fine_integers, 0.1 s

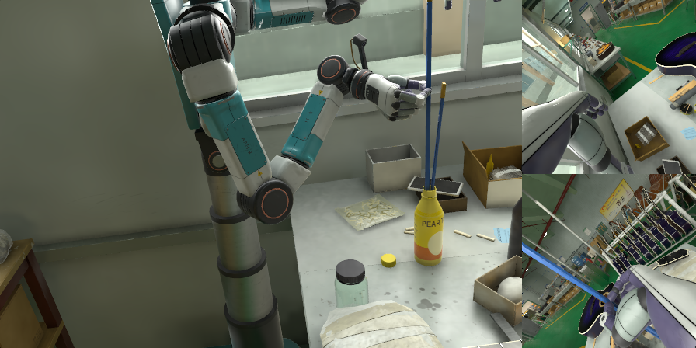R 468 -202 411, 98 -17 -10, -18 -97 -15, 0, tips 17 39 103, 20 54 102, 7 32 70, -8 28 65, -17 31 57. L 634 32 534, 0 0 -100, -100 0 0, 93, tips 15 10 122, 21 -103 119, 4 -105 123, -13 -106 119, -28 -102 98. Camera 146 -1129 751, -4 89 -45, 99 -2 -14
46766,-20185,41095,22922,-3737,20982,0,1719,3915,10334,2005,5358,10205,684,3205,6957,-769,2833,6458,-1678,3104,5675,63424,3152,53393,22230,-22183,-10,9310,1497,973,12202,2127,-10342,11905,395,-10491,12290,-1256,-10561,11937,-2837,-10152,9841

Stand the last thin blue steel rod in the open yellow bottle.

46774,-20167,40584,22934,-3731,20968,44,2056,5526,9322,2271,3975,9086,679,3204,6943,-785,2841,6304,-1651,3112,5787,63409,3147,53402,22232,-22184,-8,9310,1497,973,12202,2127,-10342,11905,395,-10491,12290,-1256,-10562,11937,-2837,-10152,9841
